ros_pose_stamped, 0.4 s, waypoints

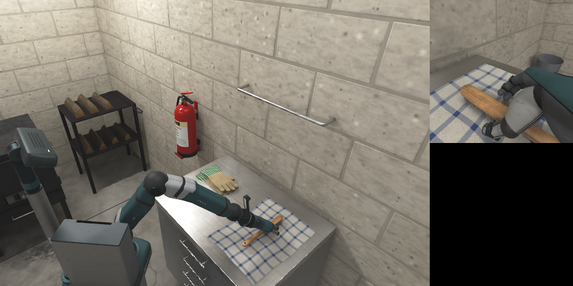R 225 -651 37, 56 -30 -77, -49 -87 -2, 58, tips 15 10 125, 21 83 125, 4 84 125. Camera -698 -482 1091, 84 8 -54, 9 -100 0
pose: {position: {x: 0.2248, y: -0.6507, z: 0.0372}, orientation: {x: 0.910, y: -0.242, z: 0.329, w: 0.079}}
gripper: {position: 0.0582}
thumb: {thumb_x: 0.0150, thumb_y: 0.0104, thumb_z: 0.1246}
index: {index_x: 0.0211, index_y: 0.0833, index_z: 0.1254}
middle: {middle_x: 0.0041, middle_y: 0.0838, middle_z: 0.1254}

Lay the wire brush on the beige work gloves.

pose: {position: {x: 0.2245, y: -0.6503, z: 0.0360}, orientation: {x: 0.911, y: -0.238, z: 0.327, w: 0.076}}
gripper: {position: 0.0585}
thumb: {thumb_x: 0.0152, thumb_y: 0.0097, thumb_z: 0.1246}
index: {index_x: 0.0211, index_y: 0.0838, index_z: 0.1253}
middle: {middle_x: 0.0041, middle_y: 0.0848, middle_z: 0.1254}
